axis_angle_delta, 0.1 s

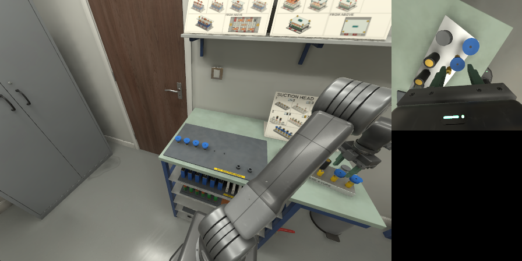R 512 -440 998, 0 0 -100, -89 -45 0, 52. Base. Camera -88 28 1533, 73 28 -63, 36 -93 0

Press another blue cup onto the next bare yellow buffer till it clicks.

position: 0.0 3.8 1.8; rotation: 0.05 0.06 1.00 1.0; gripper: 6.0
base: 0.0 0.0 0.0
